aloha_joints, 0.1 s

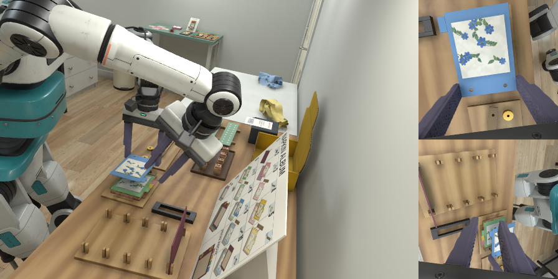R joints -52 139 24 65 -27 95 -59, 442 -366 210, -38 33 -86, -73 46 50, 34. L joints 86 -3 -94 81 88 -83 -27, 401 -106 75, -2 -6 -100, -93 37 0, 92. Torso joints 356. Base. Camera 426 -960 620, 18 86 -47, 98 -12 14
[1.497, -0.050, -1.636, 1.419, 1.534, -1.442, -0.474, 0.72, -0.908, 2.433, 0.413, 1.133, -0.464, 1.665, -1.029, 0.26, 0.356, 0.000, 0.000, 0.000]

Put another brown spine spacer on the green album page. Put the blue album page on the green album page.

[1.476, -0.051, -1.656, 1.410, 1.518, -1.419, -0.480, 0.67, -0.846, 2.422, 0.395, 1.212, -0.594, 1.517, -1.092, 0.26, 0.357, 0.000, 0.000, 0.000]
